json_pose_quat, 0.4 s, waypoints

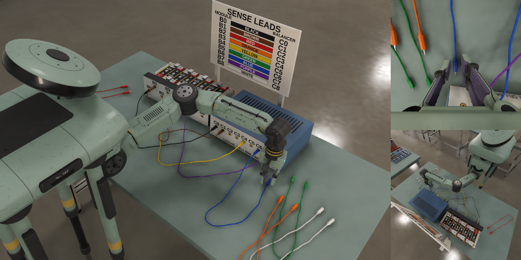R 635 -425 34, 0 0 -100, -18 98 0, 22. Base. Camera -273 -847 1138, 56 49 -67, 66 -75 0
{"arm": {"position": [0.635, -0.425, 0.034], "rotation": [0.001, 0.090, -0.996, 0.000], "gripper": 0.022}, "base": [0.000, 0.000, 0.000]}

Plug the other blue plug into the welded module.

{"arm": {"position": [0.635, -0.426, 0.015], "rotation": [0.000, 0.091, -0.996, 0.001]}}
